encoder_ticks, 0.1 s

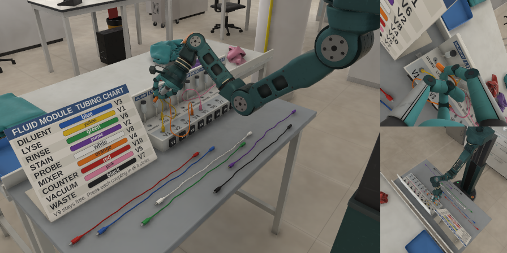R joints 0 40 87 47 -110 66, 654 103 1084, 58 19 -79, 51 -84 17, 16, tips 0 30 105, 8 5 149, -8 5 149. Torso joints 755. Base. Camera -168 782 1625, 59 -60 -54, -72 -69 0
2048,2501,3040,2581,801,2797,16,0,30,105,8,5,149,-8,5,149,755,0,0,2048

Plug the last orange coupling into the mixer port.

2079,2502,3032,2518,800,2669,1,0,30,105,-2,0,143,3,-1,142,755,0,0,2048
